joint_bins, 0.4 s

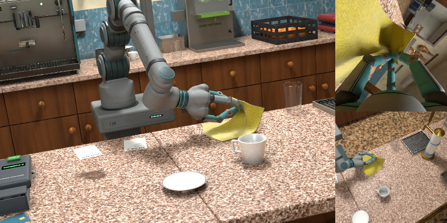R joints -7 35 5 87 78 75 -125, 582 322 79, -2 95 -31, -1 31 95, 2, tips 0 -7 177, 9 4 179, -13 8 180. Camera 2133 -263 561, -94 21 -28, 25 96 -10

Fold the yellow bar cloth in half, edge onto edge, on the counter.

136 140 134 123 152 152 108 0 128 128 128 128 128 128 128 128 128
